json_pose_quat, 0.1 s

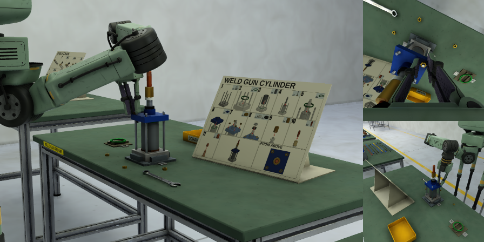R 625 96 171, 10 -11 -99, -38 91 -14, 19. Base. Camera -196 -1355 408, 56 81 -17, 82 -57 0
{"arm": {"position": [0.625, 0.096, 0.171], "rotation": [0.039, -0.199, 0.977, -0.062], "gripper": 0.019}, "base": [0.000, 0.000, 0.000]}

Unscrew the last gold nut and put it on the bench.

{"arm": {"position": [0.625, 0.099, 0.170], "rotation": [0.057, 0.055, 0.996, -0.050]}}
